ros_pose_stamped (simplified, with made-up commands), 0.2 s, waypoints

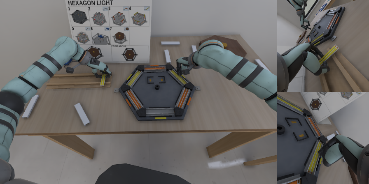R 607 -71 41, 0 0 -100, 85 53 0, 0, tips 18 37 67, 15 40 105, 5 37 62. L 536 289 17, 1 -6 -100, -21 97 -6, 8, tips 14 -24 90, 15 -52 92, 6 -37 59. Base. Head 12 46. Camera 145 18 494, 57 14 -81, 21 -98 -3
right_pose: {position: {x: 0.6072, y: -0.0711, z: 0.0414}, orientation: {x: -0.483, y: -0.876, z: 0.000, w: 0.002}}
right_gripper: {position: 0.0000}
right_thumb: {thumb_x: 0.0175, thumb_y: 0.0367, thumb_z: 0.0675}
right_index: {index_x: 0.0147, index_y: 0.0399, index_z: 0.1046}
right_middle: {middle_x: 0.0050, middle_y: 0.0367, middle_z: 0.0625}
left_pose: {position: {x: 0.5364, y: 0.2886, z: 0.0168}, orientation: {x: -0.107, y: 0.994, z: -0.032, w: 0.004}}
left_gripper: {position: 0.0076}
left_thumb: {thumb_x: 0.0144, thumb_y: -0.0241, thumb_z: 0.0899}
left_index: {index_x: 0.0148, index_y: -0.0519, index_z: 0.0920}
left_middle: {middle_x: 0.0057, middle_y: -0.0366, middle_z: 0.0593}
base: {forward: 0.0000, left: 0.0000, turn_left: 0.000}
head: {pan: 0.210, tilt: 0.802}

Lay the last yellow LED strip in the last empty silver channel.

right_pose: {position: {x: 0.6077, y: -0.0716, z: 0.0408}, orientation: {x: -0.483, y: -0.876, z: 0.000, w: 0.003}}
right_thumb: {thumb_x: 0.0182, thumb_y: 0.0375, thumb_z: 0.0680}
right_index: {index_x: 0.0148, index_y: 0.0403, index_z: 0.1048}
right_middle: {middle_x: 0.0048, middle_y: 0.0361, middle_z: 0.0630}
left_pose: {position: {x: 0.5368, y: 0.2883, z: 0.0165}, orientation: {x: -0.108, y: 0.994, z: -0.032, w: 0.003}}
left_gripper: {position: 0.0060}
left_thumb: {thumb_x: 0.0142, thumb_y: -0.0248, thumb_z: 0.0895}
left_index: {index_x: 0.0148, index_y: -0.0501, index_z: 0.0907}
left_middle: {middle_x: 0.0057, middle_y: -0.0366, middle_z: 0.0597}
base: {forward: 0.0000, left: -0.0001, turn_left: 0.000}
